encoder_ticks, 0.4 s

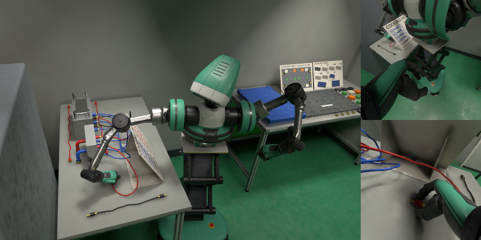R joints 28 86 -62 63 -60 102 50, 164 -574 867, -42 -2 -91, -26 96 10, 28, tips 15 25 124, 23 68 126, 7 69 125, -10 40 66, -21 39 60. L joints -2 132 0 117 -20 88 94, 254 291 1143, -35 20 -92, 32 94 9, 29, tips 15 -25 124, 24 -69 125, 7 -68 125, -10 -40 66, -21 -39 60. Torso joints 321. Base. Camera 1317 -335 2093, -82 10 -56, 7 99 8
2364,3024,1347,2766,1367,3207,2619,28,15,25,124,23,68,126,7,69,125,-10,40,66,-21,39,60,2024,3549,2047,3384,1821,3048,3118,29,15,-25,124,24,-69,125,7,-68,125,-10,-40,66,-21,-39,60,321,0,0,2048

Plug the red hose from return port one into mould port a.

2362,3024,1346,2767,1365,3203,2618,26,15,26,124,23,65,126,7,67,125,-10,40,66,-21,39,59,2024,3550,2048,3385,1822,3048,3118,29,15,-25,124,24,-69,125,7,-69,125,-10,-40,66,-21,-40,59,321,0,0,2048
